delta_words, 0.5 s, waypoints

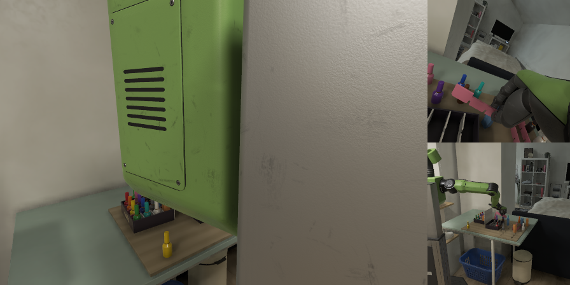R -10 338 949, -20 96 20, -30 -26 92, 0, tips 15 38 124, 24 52 125, 6 54 125, -10 42 58. Base. Camera 1310, 0 22 98, 100 0 0

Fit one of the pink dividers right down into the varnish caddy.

R left 52 down 20 near 28 tipnear 9 ccw 21 tipright 15 open 1t501504499i499497499m500498499r500500500 B500500500
